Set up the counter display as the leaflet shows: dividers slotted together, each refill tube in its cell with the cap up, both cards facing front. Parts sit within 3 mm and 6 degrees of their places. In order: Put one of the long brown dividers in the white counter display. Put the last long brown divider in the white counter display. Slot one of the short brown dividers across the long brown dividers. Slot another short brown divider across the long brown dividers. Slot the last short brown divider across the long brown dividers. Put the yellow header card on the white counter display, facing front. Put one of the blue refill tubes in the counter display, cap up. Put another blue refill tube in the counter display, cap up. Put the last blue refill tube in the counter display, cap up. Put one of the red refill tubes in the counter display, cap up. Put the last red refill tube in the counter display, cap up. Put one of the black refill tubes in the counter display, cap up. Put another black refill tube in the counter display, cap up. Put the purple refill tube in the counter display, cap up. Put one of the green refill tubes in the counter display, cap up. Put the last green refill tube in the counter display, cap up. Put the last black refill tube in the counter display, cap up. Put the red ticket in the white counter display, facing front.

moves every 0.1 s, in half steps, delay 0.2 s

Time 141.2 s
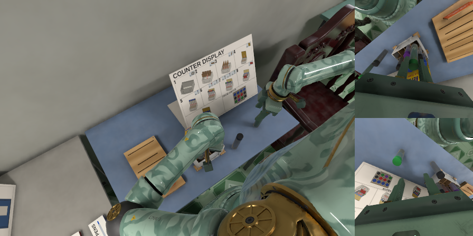C559 R582683364483598504479501402050e664615373 L522682322503598517402500519024e473632259

R515536511
R502530501
R499516498
hold
hold
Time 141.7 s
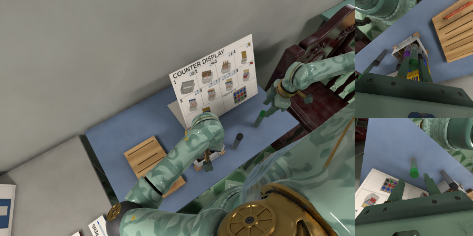C559 R590691369483598504481500402050e668614371 L522682322503598517402500519024e473632259

hold
hold
hold
R501514498499500498500 L499510496
R503528497 L497524497498502501500
R503534497 L497532497
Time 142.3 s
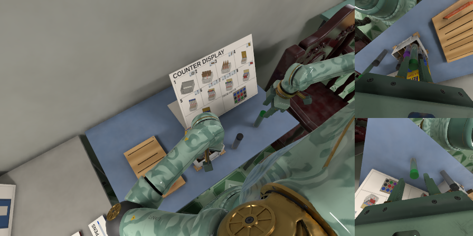C559 R590691369483598504481501402050e668614370 L522682322503598517402500519024e473632259

R504532499 L499534498
R501520498 L502542499
L500546500
R500500500 L500546500
R500500500500500500460 L500540500
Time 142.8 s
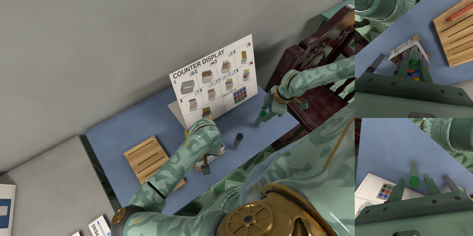C559 R590699369484599504481500402050e667618369 L522693322503599516402500520024e475636256

R500500500500500500460 L501524498
R500500500500500500464
hold
hold
hold
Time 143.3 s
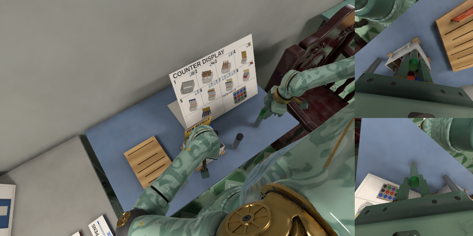C559 R590699369484599503481500402024e667618369 L522699321503599516402500520024e477637255

hold
R500472500 L500500500500500500514
R499440498 L500500500500500500505
R495412495
R485400489 L499496498
R464404474 L498474494
R444418459 L492454486498496499540
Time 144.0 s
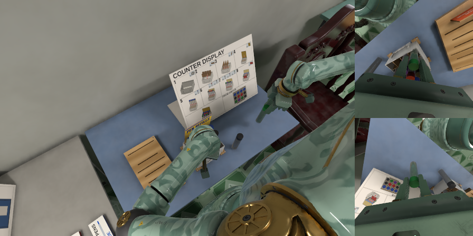C559 R589682368483599504481501402024e669611372 L522699321503599516402500520029e477637255

R426442445 L471454466496480499540
R415462435 L447470446491464498540
R410472432 L431496433487452497528
R408476433 L422518431485444498500
R410478432 L418526432485442498500
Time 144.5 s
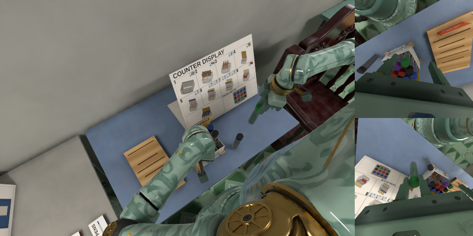C559 R570668353484599504481501402025e646618379 L512691311502599511400502497097e470631246

R410480432 L421528434485442498500
R411486434 L426536437485446498500
R414498440 L436542446487454499500
R425534457 L462546466492472500500
R439568481499500502500 L486542487
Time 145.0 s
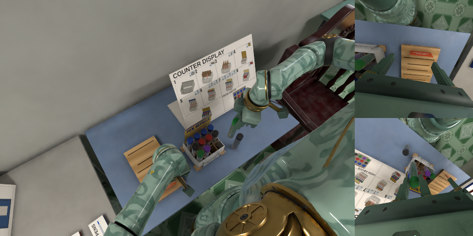C559 R546664336484599504481501402025e611620377 L492700294501600498414500449097e466624231

R462576495 L499530498500498500500
R478560502 L502514501
R488538503 L502504499
R497520503
L500500500
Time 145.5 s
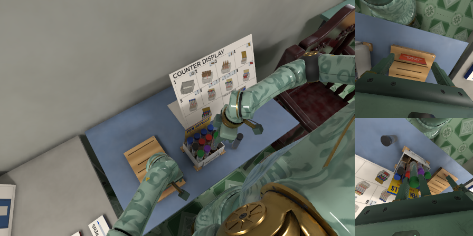C559 R535679333484599504481501402025e606629368 L490706293501600497417500444097e467626231

hold
hold
R500500500
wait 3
R502510499
R502524499501500498500e503516487
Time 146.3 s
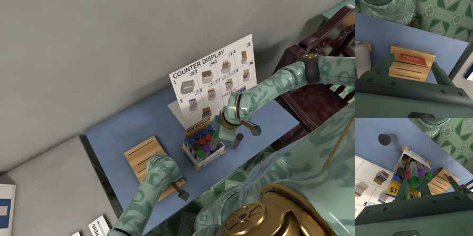C559 R535681334483599504481500402025e607630368 L490707293501600497417500445097e467626231

R502532499
R500534500
R500542500
R500546500
R502546499
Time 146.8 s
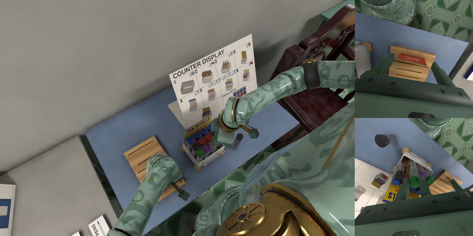C559 R535688334485599504481501402025e608634365 L490707293501600497417500445097e467626231

R502542499
R500526500
R500508500
hold
hold
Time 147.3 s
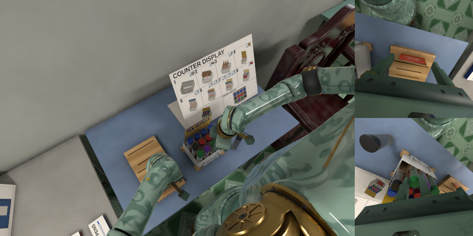C559 R535698334485599504481501402025e609637362 L490706293501600497417500445097e467626231

R502500499500500500515
R502500499500500500505
hold
R500500500
hold
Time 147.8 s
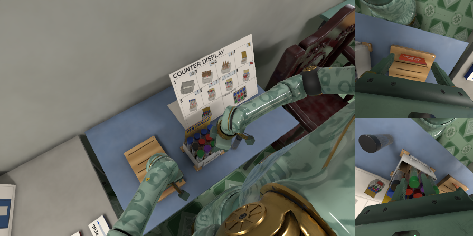C559 R535698334484599504481501402030e609637362 L490707293501600497417500445097e467626231

hold
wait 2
R506476500
R515452500
R536440505
R559444514498502501521
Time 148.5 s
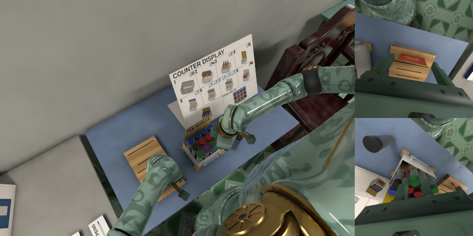C559 R537693334484599504481501402030e610636364 L490707293501600497417500445097e467626231

R577458526
R587478531500500500500
R585498532
R573514527500500500500
R546528517
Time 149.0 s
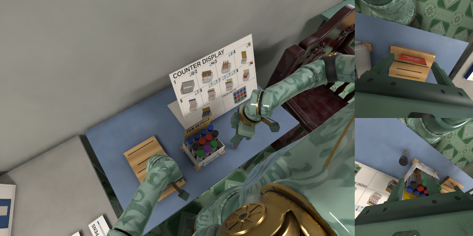C559 R556684340483598504481501402051e629630372 L490707293501600497417500445097e467626231

R518534506
R502526499
R499514498
R500506500
hold
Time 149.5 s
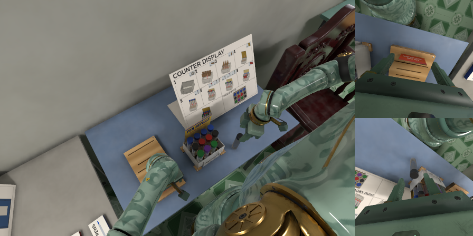C559 R562691342483599504481500402051e636631371 L490707293501600497417500445097e467626231

hold
R500498500
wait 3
R502514499
R503528497
R503534497500498500500
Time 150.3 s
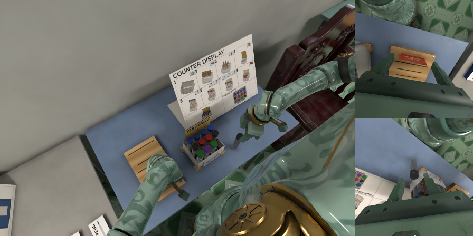C559 R562691342483598504481501402051e637632370 L490707293501600497417500445097e467626231

R502532499500498500460
R502520499500500500460
R501508498500500500460
R499502498501500502476
hold
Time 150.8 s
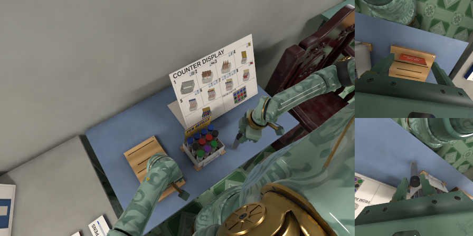C559 R562699342483599504481501402024e637634368 L490707293501600497417500445097e467626231

hold
hold
hold
R499474498
R495444497
R476422494
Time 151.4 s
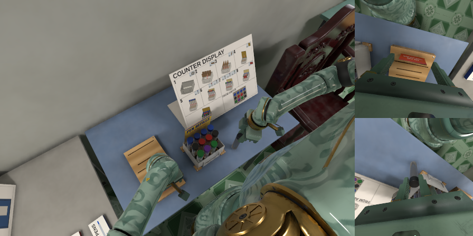C559 R562697342483598504481501402024e637633369 L490707293501600497417500445097e467626231

R450414490
R428420484
R419438482
R434480486
R457516495
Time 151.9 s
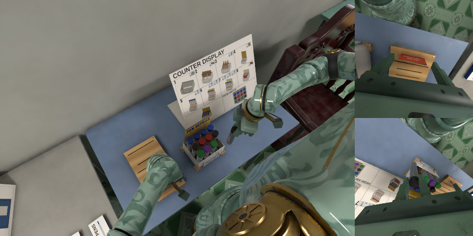C559 R548677339483598504481501402024e620629373 L490707293501600497417500445097e467626231

R479524499
R494514502
hold
hold
hold
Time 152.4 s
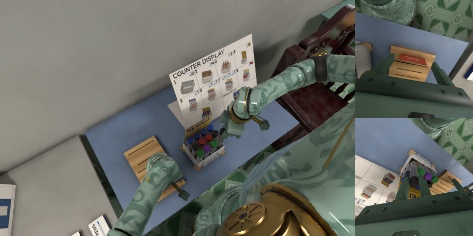C559 R542680338483598504481501402024e615630370 L490707293501600497417500445097e467626231

R500500500
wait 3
R501510498 L502508499499502498500
R501522496501500498500 L502518499497502497500
R501532496 L502522499
R499536498 L500520500
R501542502 L500512500
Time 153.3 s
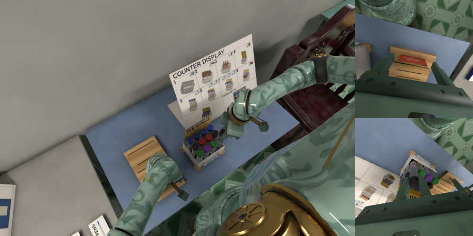C559 R542684338484599505481501402024e615632369 L490709293503600496416500445097e468627232

R502546499
R500544500
R500540500 L500500500500500500460
R500524500 L500500500500500500460
L500502500500500500460
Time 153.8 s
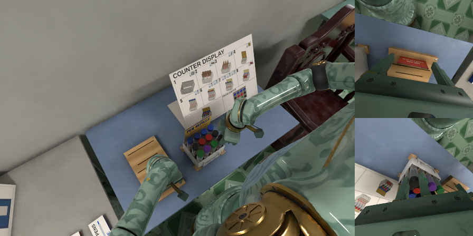C559 R542695338484599505481502402024e617636365 L490711293503600496416500445097e468628232

L500502500500500500490
L502500499500500500490
L502500499500500500490
hold
hold
hold
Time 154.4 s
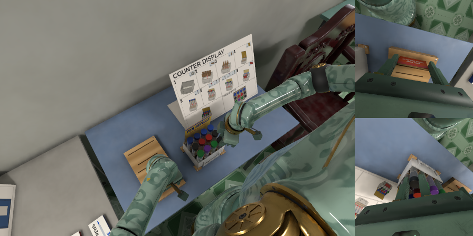C559 R542697338484599505481502402024e617637365 L490711293503600496416500445079e469628232

R500500500500500500514 L499476498
R500500500500500500505 L504450501
L524436512502500499500
R502494499 L546436525
R510472497 L570450538502500499500
R520448499500504500540 L582466547504500499500
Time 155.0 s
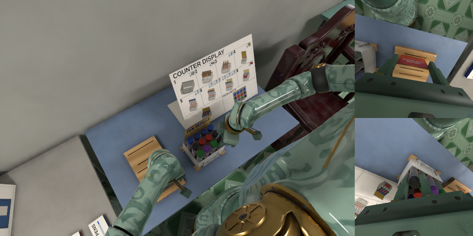C559 R542697338484599505481502402029e617637365 L495700295503600497416501445079e466625233

R550446503498514499540 L590476551504500499500
R583456509498524499540 L590476551504500499500
R605476514497532497540 L589476549506500498500
R610494517497536497539 L591476549
R597502514499534496500 L589476549504500499500
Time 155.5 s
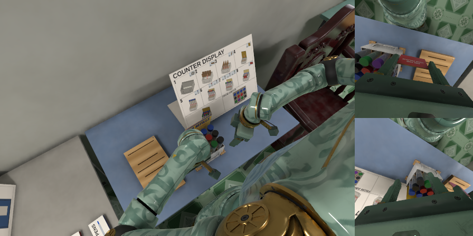C559 R558686340485599506466500406101e631632370 L518692309504600501416503445079e474635250

R575502510499526496500 L585482548506500498500
R541500506499514498500 L565512543
R515500502 L543544537503500497500
L518554522
L501546510
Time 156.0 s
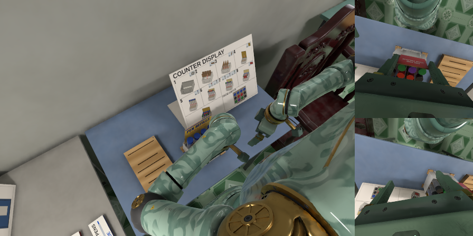C559 R574686342487599507449500414110e646630370 L537693321504600504417506445079e486642266

L495528505
L497514503
L500506500
L499502498
hold
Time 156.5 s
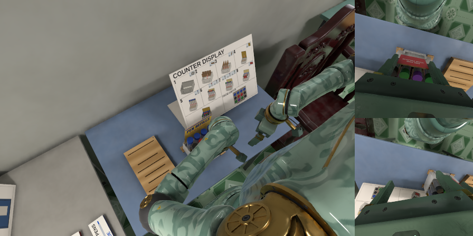C559 R574686342488599507449500414110e646630370 L537700323505600505416507445079e488643265

hold
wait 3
L495502503498498499500
L489506507496498499500
L491510504
L496512501
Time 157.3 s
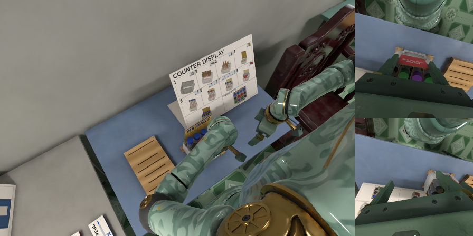C559 R574686342488599507449500414110e646630370 L536701323505600503417506445079e488643265

L496510499
L496508499499500502500
L498510499497500505500
L500512500496500507500
hold
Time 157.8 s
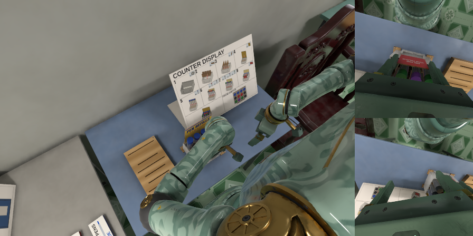C559 R574686342488599507449500414110e646630370 L535704323505600501417504445079e489643266

L500502500
hold
hold
L502508501499498502500
L505516503497498503500
L504522501496498501500
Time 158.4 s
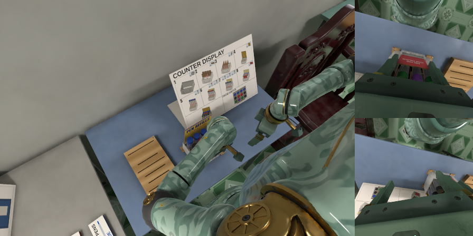C559 R574686342488599507449500414110e646630370 L535706323502600499417501445079e490644267

L502522499496500501500
L500522500498500499500
L500520500
L500512500499498498500
hold
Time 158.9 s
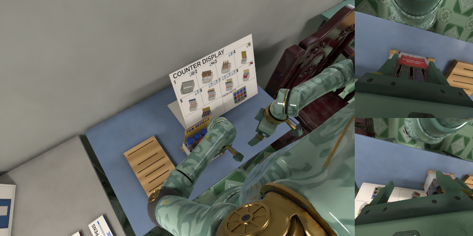C559 R574686342488599507449500414110e646630370 L536712324501600497417499445079e493645268

hold
L500500500498500501514
L500500500498500501511
hold
L500500500500500500500
hold
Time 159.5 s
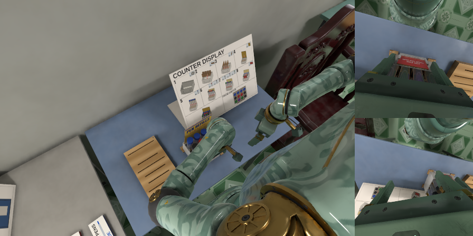C559 R574686342488599507449500414110e646630370 L536712324502600496417499444090e493645268

hold
L501474496
L499448490502502499520
L485434473505512503500
L465434453507522504500
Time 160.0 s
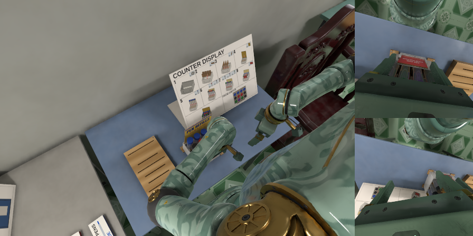C559 R574686342488599507449500414110e646630370 L536707323502600496417500445098e491644268

L447442439512530505500
L438454436514534505500
L435460434512536505500
L440464435512534505500
L451470447510528506500
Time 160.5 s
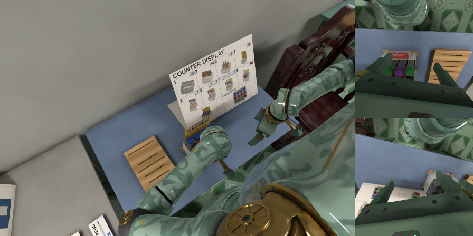C559 R574686342488599507449500414110e646630370 L523692308499600507405501469110e475636251

L465478461507520504500
L480488478503512503500
L491494490501506502500
L497498497500502500500
hold
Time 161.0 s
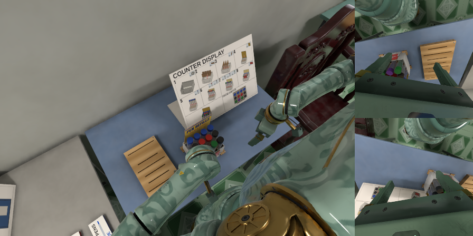C559 R574686342488599507449500414110e646630370 L514687299497599514401499485110e467628239

hold
hold
hold
hold
hold
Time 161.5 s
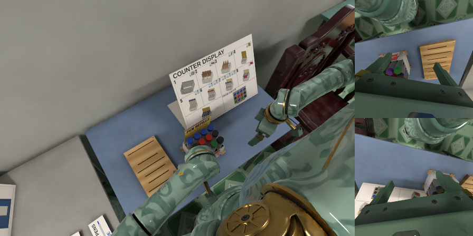C559 R574686342488599507449500414110e646630370 L514687299498599514401500485110e467627238

hold
hold
hold
hold
hold
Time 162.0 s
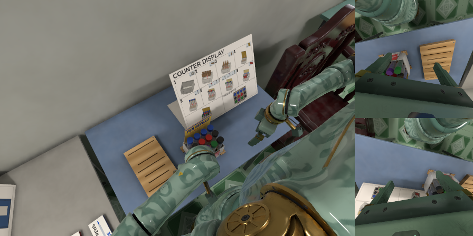C559 R574686342488599507449500414110e646630370 L514687299498599514401500485110e467627238

done
